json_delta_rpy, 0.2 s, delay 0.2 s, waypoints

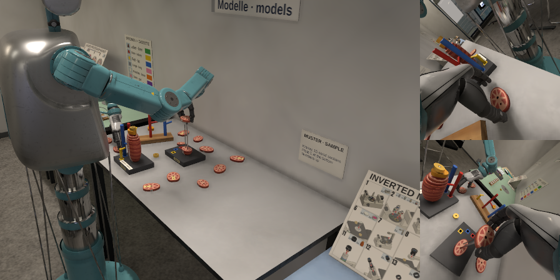R 509 18 206, 2 2 -100, -16 99 2, 60, tips 15 7 125, 21 82 126, 4 81 125. L 263 262 35, 0 -1 -100, 5 100 -1, 82, tips 15 2 125, 21 -95 126, 4 -95 125. Base. Camera -146 -1298 750, 46 79 -41, 86 -51 0

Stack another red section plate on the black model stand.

{"right": {"position": {"x": -0.7, "y": -0.9, "z": -5.6}, "rotation": {"roll": -0.2, "pitch": 0.0, "yaw": -0.5}, "grip": 0.47, "thumb": {"thumb_x": 0.7, "thumb_y": 11.7, "thumb_z": -0.6}, "index": {"index_x": 0.2, "index_y": -5.9, "index_z": -1.0}, "middle": {"middle_x": -0.4, "middle_y": -3.2, "middle_z": -0.7}}, "left": {"thumb": {"thumb_x": 0.1, "thumb_y": 0.0, "thumb_z": 0.0}, "index": {"index_x": 0.0, "index_y": -0.1, "index_z": 0.0}, "middle": {"middle_x": 0.0, "middle_y": 0.6, "middle_z": 0.0}}, "base": {"forward": 0.0, "left": 0.1, "turn_left": 0.0}}
